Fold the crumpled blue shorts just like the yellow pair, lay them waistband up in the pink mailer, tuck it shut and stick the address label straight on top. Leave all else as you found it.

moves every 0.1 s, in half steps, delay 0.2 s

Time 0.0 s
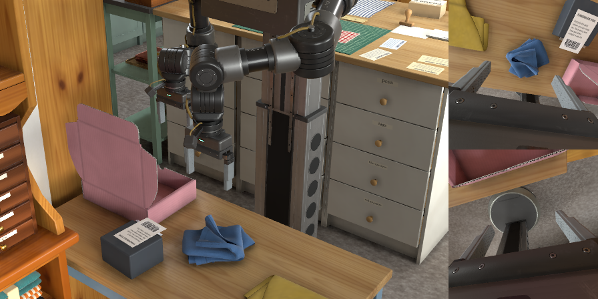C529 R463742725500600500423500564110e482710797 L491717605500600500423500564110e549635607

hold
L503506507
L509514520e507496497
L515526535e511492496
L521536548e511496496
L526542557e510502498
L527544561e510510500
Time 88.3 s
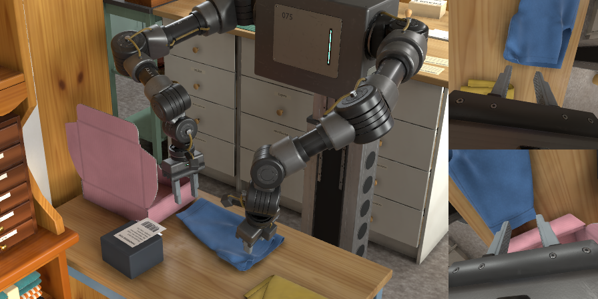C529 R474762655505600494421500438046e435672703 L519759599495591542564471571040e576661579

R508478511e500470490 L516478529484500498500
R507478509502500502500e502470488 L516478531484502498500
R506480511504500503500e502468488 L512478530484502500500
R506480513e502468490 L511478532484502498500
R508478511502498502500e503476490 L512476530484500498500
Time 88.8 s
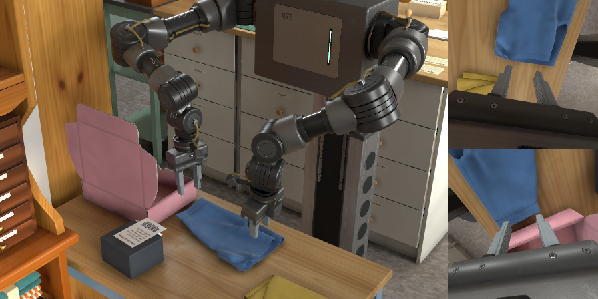C529 R476756657503600495422499438046e435664701 L523753606497596528564481575040e578654578

R508478511504498503500 L513476532484500498500
R508478511 L514476530484500498500
R506480511504498501500e501472494 L514478530486502498500
R506480513e503464490 L514476530486502498500
R506480511502498502500e506468489 L514476526484500498500
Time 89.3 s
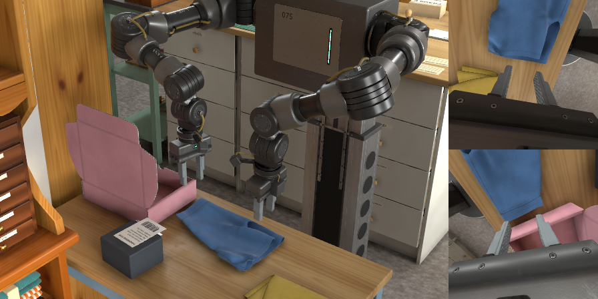C529 R478751660501600498423499437046e435658698 L526747613498599515564490576040e574647580

R507482509 L513480524486500498500
R505488507502500502500 L509486520490500498500
R503494505502500500500
hold
hold
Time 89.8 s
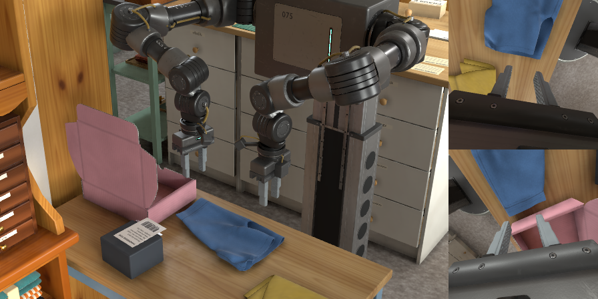C529 R479746663499600499423499436046e436651697 L529741621500600501564500577040e567642584

hold
hold
hold
L500498502
L499498504
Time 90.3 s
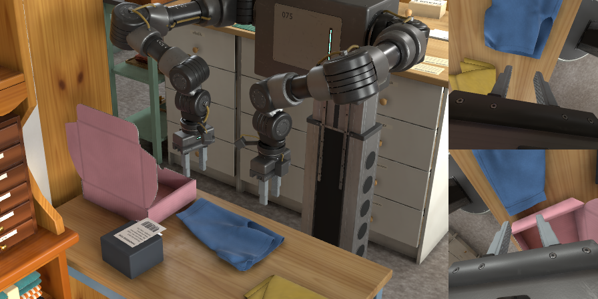C529 R480746663500600500423500436046e436651697 L529741621500600501564500577040e567642584

hold
hold
hold
B500500495
B500500481
B500500462
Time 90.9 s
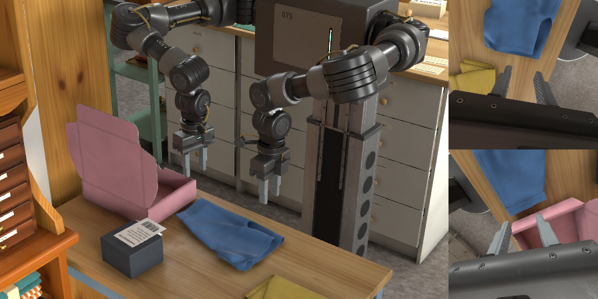C529 R480746663500600500423500436046e436651697 L529741621500600501564500577040e567642584

R497500504 L495500503 B500500449
R495500505 B500500446
R497500504 L497498504500502500500 B500500453
B500500469
L505500497500500500500
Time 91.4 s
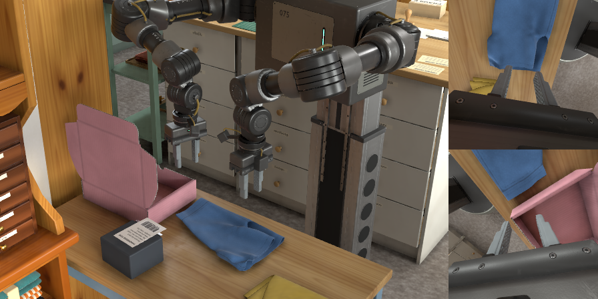C529 R472746678500600500415500447046e434651717 L515741629500600501574499567040e548642587

R505500495 L507500495
R503500494
L500500498
L498500502
hold
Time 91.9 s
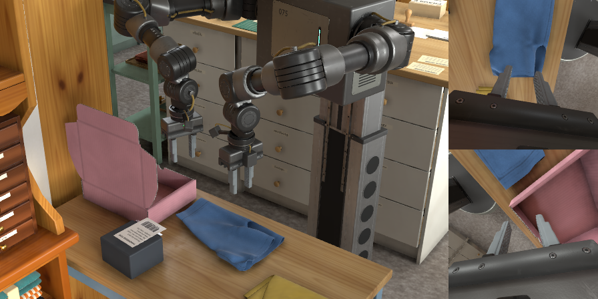C529 R471746683500600500412500452046e434651724 L511741632500600501578499563040e541641589

hold
hold
R497498504502498500495 L495502505500506500510
R495498507504496503500 L490506511500514500500
R490498513505494505500 L483510518500522500500
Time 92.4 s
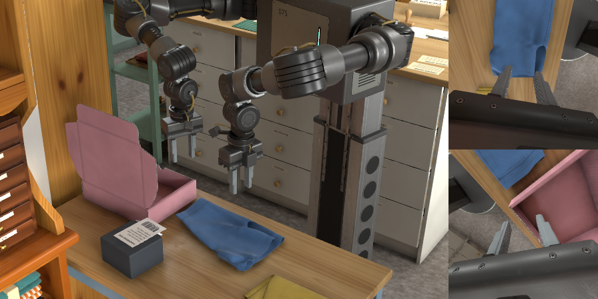C529 R470746683500600500413500452046e434651724 L511741633500600501578499563040e541642589

R487496516505492505500e503480494 L479512521500528500500
R487494516507492505500e506472489 L476514523500530500500
R488494514507492505500e503472490 L476514523500530500500
R488496514507492505500e503484492 L478514523500532500500
R487496516507492505500e503490494 L476514523500532502500
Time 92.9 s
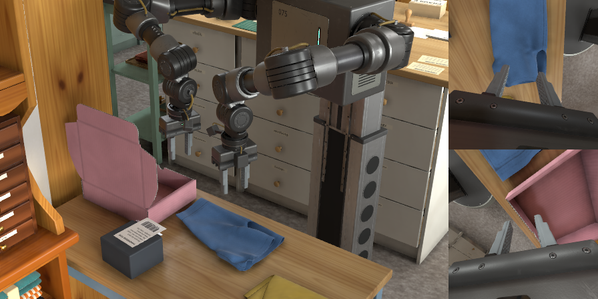C529 R468745686496600504415499447041e435647723 L506744637501600500589499545050e536644593

R487496516507492505500e503490494 L476514523500530502500
R487494516507490505500e503488494 L478512523500530500500
R488494514507490505500e505484491 L478512523500530500500
R490494515507492505500e508480487 L478512523500532500500
R489494517507492505500e510478485 L478512523500532500500
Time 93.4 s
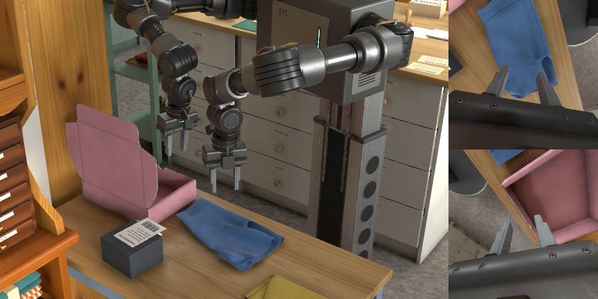C529 R464744690491599510420499440041e436644721 L500747643501600500598499518050e530645600

R488494514507492505500e510478485 L476512523500530500500
R488496514507492505500 L476512523500530502500
R485494516507492505500 L476512523500530502500
R485494516507490505500 L476516523500530500500
R485494516507490505500 L476520525500530500500
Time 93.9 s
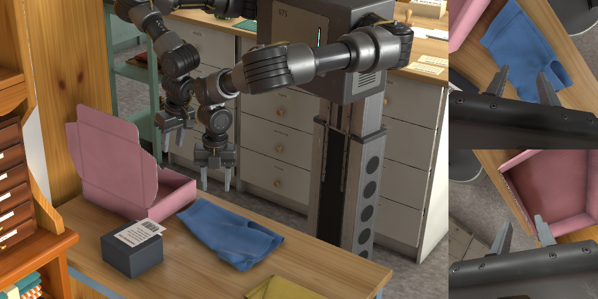C529 R462742694486598515424499435041e438639718 L495751648501600500600499493050e524647608

R483496518507490505500 L472524526500532500500
R481496521505492507500 L469528528500532500500
R478496523505490507500 L468530527500530500500
R480496523505490507500 L468530525500530502500
R480496523507490507500e505488495 L470530526502530502500e487536532
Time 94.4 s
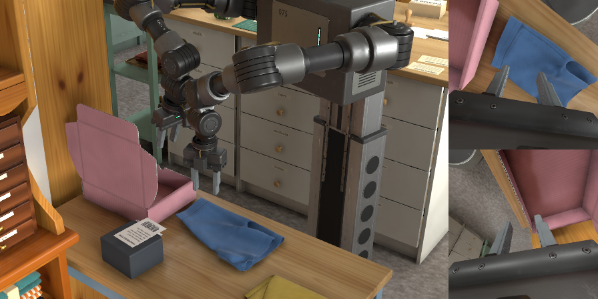C529 R457741699479596520431499428041e438638718 L487757655501600500592499462050e519651618

R481496521507490507500e507482493 L470528526502530502500e491542531
R485496516505492505500e507482493 L477524521500524500500e494536529
R490498513504496503500e505484495 L481518517500518500500e494526523
R493498507502498502500 L489510508
R497498504 L497504504
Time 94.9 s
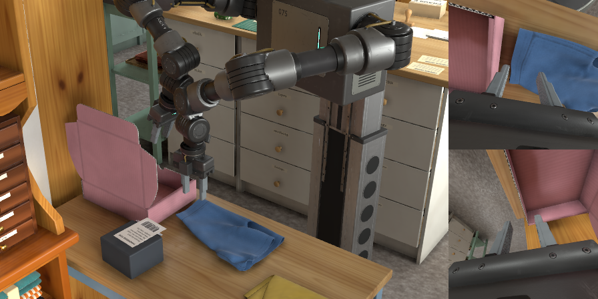C529 R451740704471593522438500422041e439634718 L479764662501600500579500439050e515660627

L500500498500500502500
hold
hold
hold
hold
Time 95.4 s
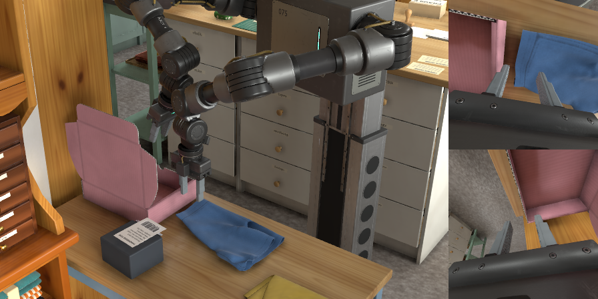C529 R451740705470593523438500421041e439633717 L477766663500600500577500436050e515662628

L502516498496498497500e501522508
L507532497495496495500e502542514
L509540497495496493500e501552520
L505536497495496493500e505546519
L504524499
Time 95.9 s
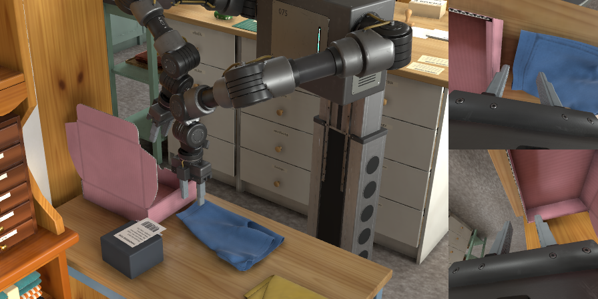C529 R451740705470593523438500421041e439633717 L478770663503600498578497437050e515666630

hold
hold
hold
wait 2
L498500498
hold
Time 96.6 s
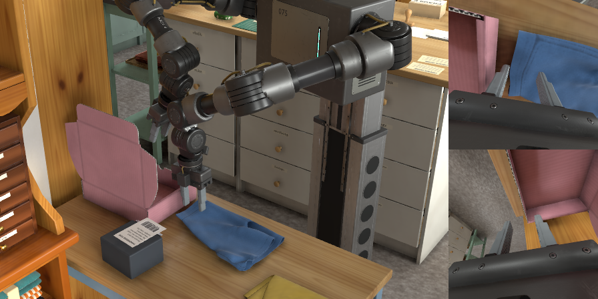C529 R451740705470593523438500421041e439633717 L479774662505600496578494438050e516672633

hold
hold
L500502500
L500506500
L500508502
L500508502
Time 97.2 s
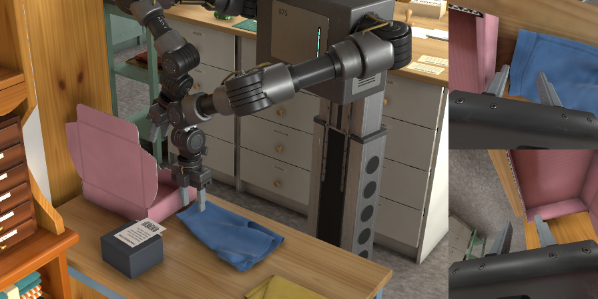C529 R451740705470593523438500421041e439633717 L478774662505600496579494438050e516672633

L502508502
L502508500
L500508500
L500508500
L500508500
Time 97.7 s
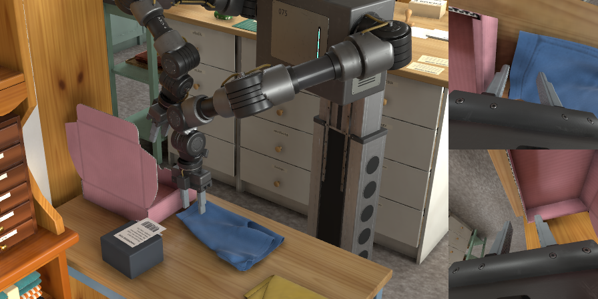C529 R451740705470593523438500421041e439633717 L479777662505600496578494438050e516674634

L500508500
L500508500e504516501
L500508500e506520499
L500508498e504516501
L500508498
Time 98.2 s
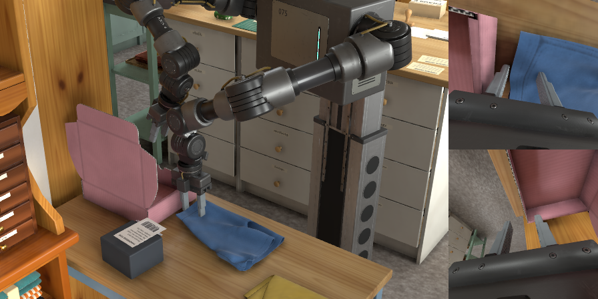C529 R451740705470593523438500421041e439633717 L478779662505600496578494438050e516676634

L500508500
L500510502
L500512500
L500500500
hold
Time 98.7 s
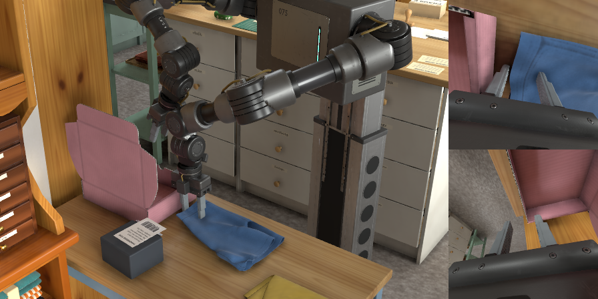C529 R451740705470593523438500421041e439633717 L478780662506600496578493438050e517679635

hold
hold
hold
hold
L500502500500500500497
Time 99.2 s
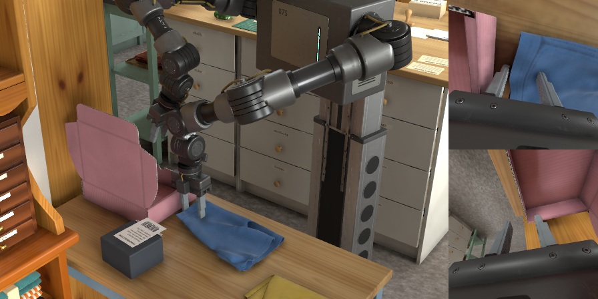C529 R451740705470593523438500421041e439633717 L478780662506600496578493438050e517678635

hold
hold
L500502502502500500497
hold
L500502500500500502497
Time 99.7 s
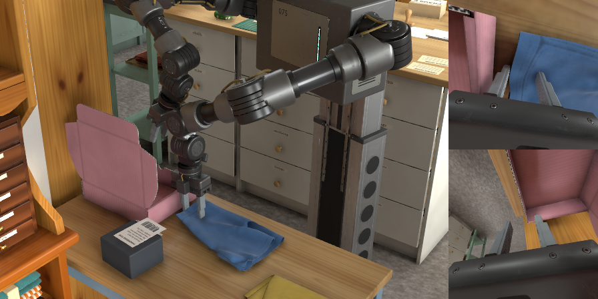C529 R451740705470593523438500421041e439633717 L478780662506600496578493438045e517678635

L500502500500500502500
L500504502502500500497
hold
L500504502500500500497
hold
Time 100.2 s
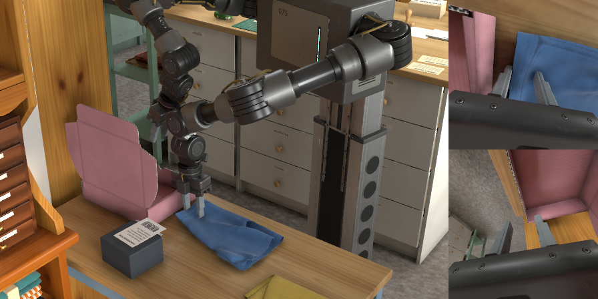C529 R451740705470593523438500421041e439633717 L478780662506600496579493438040e517678635

L498504502502500502497
hold
L500504502502500500497
hold
L498504502500500500497
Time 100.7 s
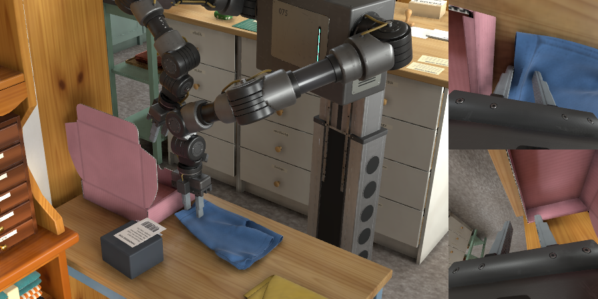C529 R451740705470593523438500421041e439633717 L478780662505600496579493438033e517678635

hold
L500504502500500502497
hold
L500504502502500500497
hold
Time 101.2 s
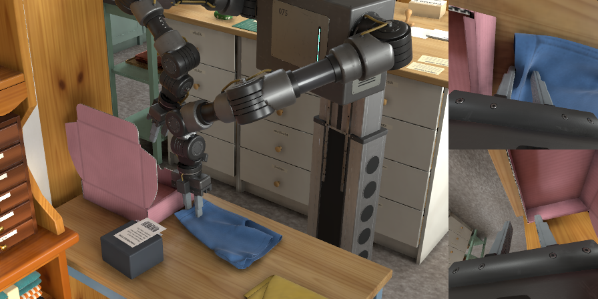C529 R451740705470593523438500421041e439633717 L478780662506600495578493438029e517678635

L500504502502500500497
hold
L500504502500500502497
hold
L500504502502500500497
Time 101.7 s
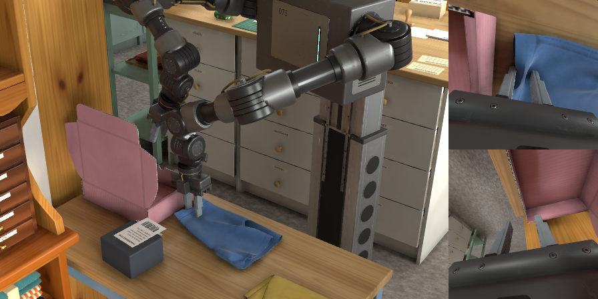C529 R451740705470593523438500421041e439633717 L478780662506600496579493438025e517678635

hold
L500504500502500500497
hold
L500504502500500500497
hold
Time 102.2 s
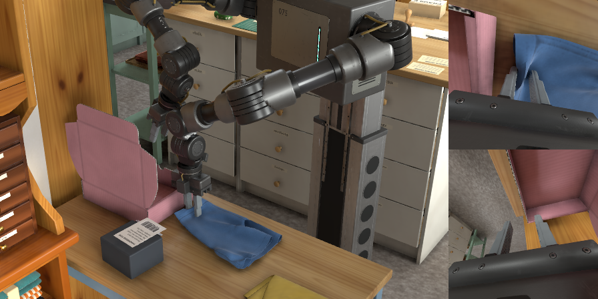C529 R451740705470593523438500421041e439633717 L478780662505600496579494438023e517678634

L500504500500500500497
hold
L502504500502500500497
hold
L502504500500500500497
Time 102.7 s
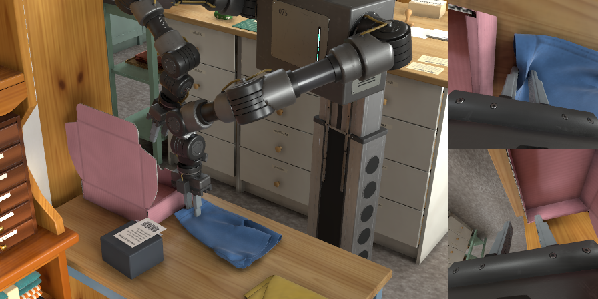C529 R451740705470593523438500421041e439633717 L478780662505600496579493438019e517678635

hold
L502504502500500500497
hold
L502504500500500500497
hold
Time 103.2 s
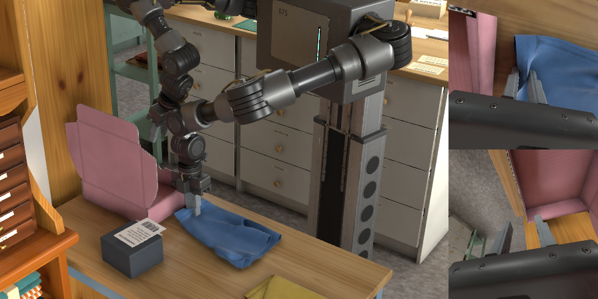C529 R451740705470593523438500421041e439633717 L478779662505600496579494439016e517678634

L502504500500500498497
hold
L502504500502500500497
hold
L502506500500500500497
L502504500
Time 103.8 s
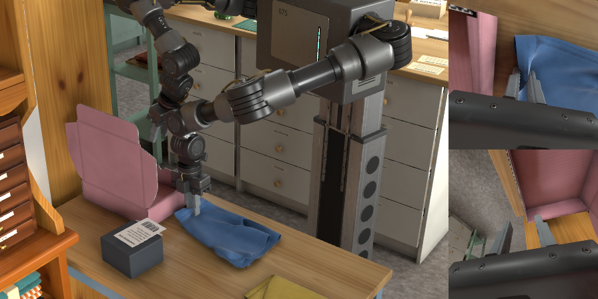C529 R451740705470593523438500421041e439633717 L478779662505600496579494439013e517678634

L502504500500500500497
hold
hold
L502504500
L502504500500500498497
hold
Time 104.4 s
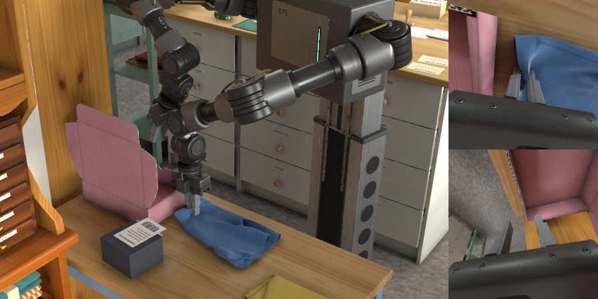C529 R451740705470593523438500421041e439633717 L478779662505600496579494439011e517678634

hold
L502504500
L502504500500500500497
hold
hold
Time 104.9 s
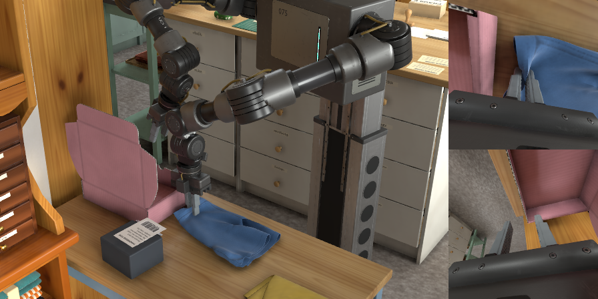C529 R451740705470593523438500421041e439633717 L478779662505600496579493439009e517678635

hold
L502498502
L502490500502500500500
L504482499502500500490
L504474499
L502468498502500502500
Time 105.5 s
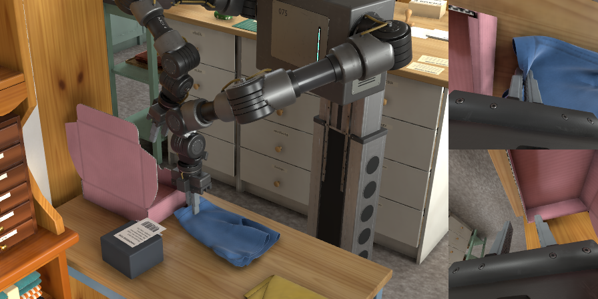C529 R451740705470593523438500421041e439633717 L478778662505600496579494439006e517677634

L503468496
L507472493
L512474490502502502500
L514474490
L514472490502502502500
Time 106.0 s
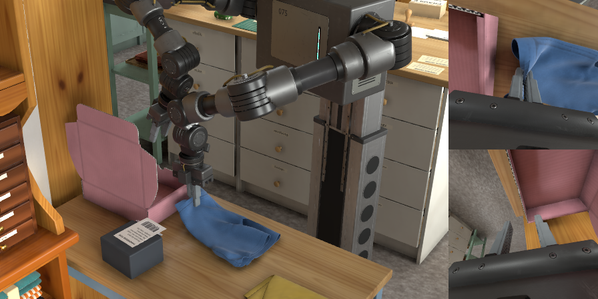C529 R451740705470593523438500421041e439633717 L479771661504600497579495439005e517672628

L514472490502500500500
L514474488504500501500
L512474488504502503500
L512474490
L511480494
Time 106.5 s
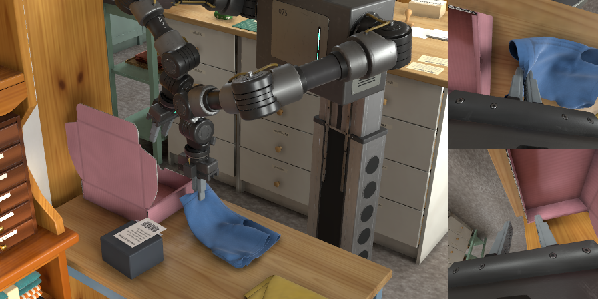C529 R451740705470593523438500421041e439633717 L483764659502600499578498438005e520668619

L509486493500500500500
L505492497
hold
hold
L505496497
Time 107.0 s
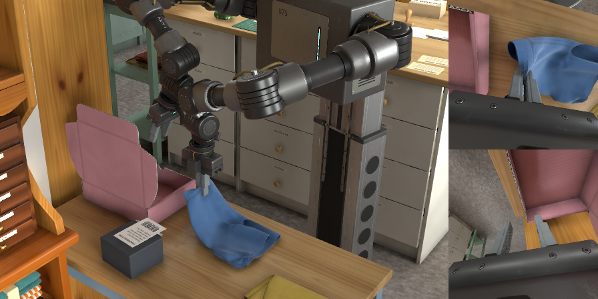C529 R451740705470593523438500421041e439633717 L485759656500600500578500437005e522665614

L511490494
L516482486
L519478483502502500500
L519478483e510468475
L519478481500502500500e505456483
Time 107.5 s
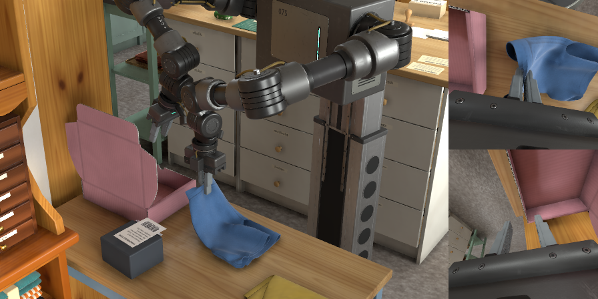C529 R451740705470593523438500421041e439633717 L487757655500600500578500437005e523664612

L521474483e507460483
L521474483
L523476483
L523480481502500500500
L525484480504502503500
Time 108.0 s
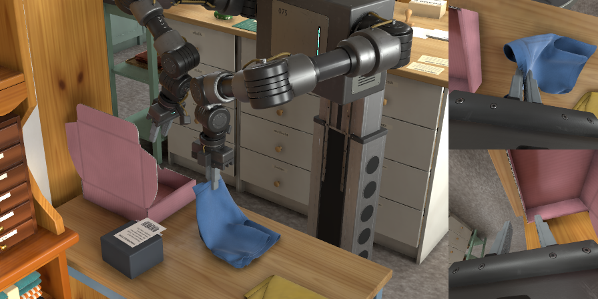C529 R451740705470593523438500421041e439633717 L493750650500600500577500436005e526655606

L526488478504502503500
L526490478503500505500
L526490478503500505500
L525492480504500503500
L523492479504500503500
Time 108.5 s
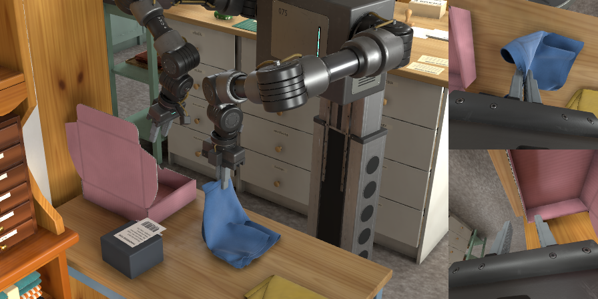C529 R451740705470593523438500421041e439633717 L500746644497600503576505436005e532653597

L525492480503500505500
L525494480505500507500
L526500478507500507500
L525506480509500509500
L525508480511500510500e559526456
